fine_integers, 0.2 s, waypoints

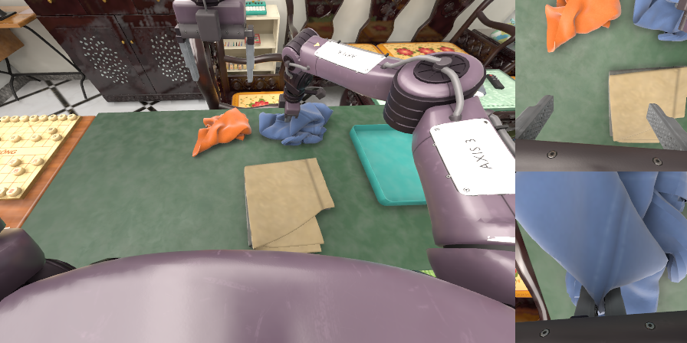R 686 -98 825, 24 0 -97, -97 0 -24, 6. L 504 93 1094, 0 0 -100, 0 -100 0, 110. Base. Head 2 58. Camera 126 2 1299, 53 2 -85, 4 -100 0
68585,-9839,82457,-20941,20899,-2569,628,50363,9333,109414,-31406,4,30,11000,0,0,0,363,10051

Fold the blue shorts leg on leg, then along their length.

68160,-10034,84767,-20897,20855,-2642,575,50337,9339,109428,-31407,4,11,11000,1,0,0,363,10051
